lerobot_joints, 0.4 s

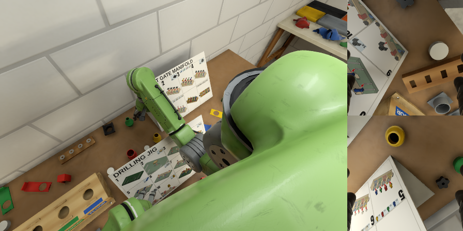R joints -3 -27 71 73 108 161 67, 436 -175 185, 0 0 -100, 70 71 0, 126, tips 19 -74 147, 18 73 147, -18 74 146, -18 -74 146. L joints -74 -54 38 132 110 159 139, 120 64 155, 0 0 -100, -71 70 0, 126, tips 18 74 147, 18 -73 147, -18 -74 147, -18 74 147. Torso joints 848. Base. Camera 85 -37 818, 40 -31 -86, -61 -79 0
{"right_j1.pos": -3.4, "right_j2.pos": -26.7, "right_j3.pos": 71.1, "right_j4.pos": 72.8, "right_j5.pos": 108.5, "right_j6.pos": 160.9, "right_j7.pos": 66.8, "right_grip.pos": 100, "right_thumb_x.pos": 18.6, "right_thumb_y.pos": -74.0, "right_thumb_z.pos": 146.6, "right_index_x.pos": 18.4, "right_index_y.pos": 73.4, "right_index_z.pos": 146.9, "right_middle_x.pos": -18.4, "right_middle_y.pos": 73.6, "right_middle_z.pos": 146.5, "right_ring_x.pos": -18.4, "right_ring_y.pos": -74.2, "right_ring_z.pos": 146.4, "left_j1.pos": -74.0, "left_j2.pos": -53.8, "left_j3.pos": 38.1, "left_j4.pos": 132.2, "left_j5.pos": 110.0, "left_j6.pos": 159.5, "left_j7.pos": 139.4, "left_grip.pos": 100, "left_thumb_x.pos": 18.5, "left_thumb_y.pos": 74.1, "left_thumb_z.pos": 146.6, "left_index_x.pos": 18.4, "left_index_y.pos": -73.5, "left_index_z.pos": 146.7, "left_middle_x.pos": -18.4, "left_middle_y.pos": -73.6, "left_middle_z.pos": 146.7, "left_ring_x.pos": -18.4, "left_ring_y.pos": 73.6, "left_ring_z.pos": 146.8, "t1.pos": 847.5, "forward.pos": 0.0, "left.pos": 0.0, "turn_left.pos": 0.0}

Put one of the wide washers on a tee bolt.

{"right_j1.pos": -3.2, "right_j2.pos": -26.7, "right_j3.pos": 71.1, "right_j4.pos": 72.9, "right_j5.pos": 108.6, "right_j6.pos": 160.8, "right_j7.pos": 66.7, "right_grip.pos": 100, "right_thumb_x.pos": 18.7, "right_thumb_y.pos": -74.1, "right_thumb_z.pos": 146.5, "right_index_x.pos": 18.4, "right_index_y.pos": 73.8, "right_index_z.pos": 146.7, "right_middle_x.pos": -18.4, "right_middle_y.pos": 74.0, "right_middle_z.pos": 146.3, "right_ring_x.pos": -18.4, "right_ring_y.pos": -73.6, "right_ring_z.pos": 146.3, "left_j1.pos": -74.2, "left_j2.pos": -53.8, "left_j3.pos": 38.5, "left_j4.pos": 131.9, "left_j5.pos": 109.8, "left_j6.pos": 159.7, "left_j7.pos": 139.4, "left_grip.pos": 100, "left_thumb_x.pos": 18.5, "left_thumb_y.pos": 74.0, "left_thumb_z.pos": 145.8, "left_index_x.pos": 18.4, "left_index_y.pos": -73.2, "left_index_z.pos": 146.8, "left_middle_x.pos": -18.4, "left_middle_y.pos": -74.0, "left_middle_z.pos": 146.5, "left_ring_x.pos": -18.4, "left_ring_y.pos": 73.2, "left_ring_z.pos": 146.8, "t1.pos": 847.5, "forward.pos": 3.9, "left.pos": 12.6, "turn_left.pos": 0.0}
